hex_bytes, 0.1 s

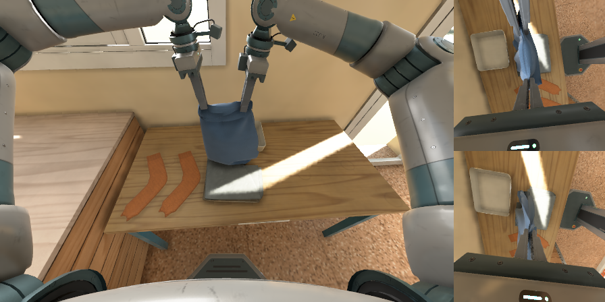R 58 298 464, -14 99 1, 0 1 -100, 8. L -80 289 464, 14 99 0, 1 0 -100, 5. Base. Head 0 49. Camera 728, 0 76 66, 100 0 0

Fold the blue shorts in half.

7F584882A800800800F4A7F584E821800800800FFF800800800800800
